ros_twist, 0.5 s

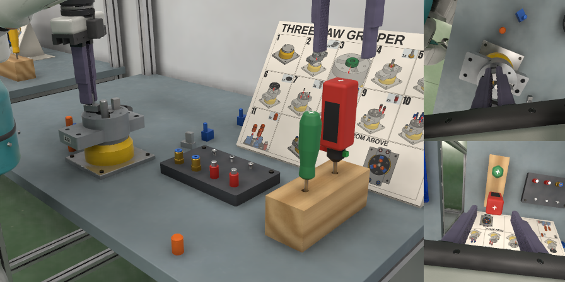R 577 -335 278, 0 0 -100, -25 97 0, 70. L 304 105 143, 0 0 -100, 71 70 0, 9. Base. Camera 53 -853 414, 46 81 -37, 86 -50 -3

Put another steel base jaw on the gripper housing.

right_twist: {linear: {x: 0.000, y: 0.000, z: 0.000}, angular: {x: 0.00, y: 0.00, z: 0.00}}
right_gripper: {position: 0.070}
left_twist: {linear: {x: 0.006, y: -0.001, z: -0.002}, angular: {x: 0.00, y: 0.00, z: 0.00}}
left_gripper: {position: 0.000}
cmd_vel: {linear: {x: 0.000, y: 0.000}, angular: {z: 0.000}}
